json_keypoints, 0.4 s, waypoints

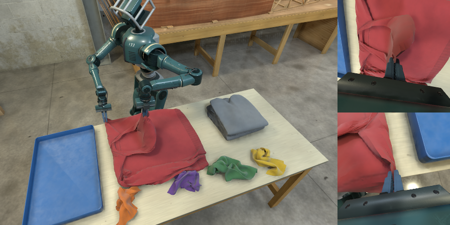R 451 127 836, 25 49 -84, 95 -28 13, 4. L 282 441 1050, 10 -2 -99, -94 31 -11, 3. Base. Camera 698 1240 1938, -43 -57 -70, -80 60 0
{"right": {"points": [420.2, 68.8, 936.7, 439.1, 130.5, 834.8, 462.3, 123.7, 837.9]}, "left": {"points": [269.9, 444.3, 1169.0, 271.5, 445.0, 1048.4, 292.9, 437.9, 1050.8]}, "base": [0.0, 0.0, 0.000]}

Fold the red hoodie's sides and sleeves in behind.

{"right": {"points": [424.7, 64.9, 934.8, 440.5, 130.6, 835.1, 459.6, 124.8, 836.3]}, "left": {"points": [321.3, 423.5, 1227.5, 329.1, 422.3, 1107.4, 347.7, 415.8, 1110.3]}}
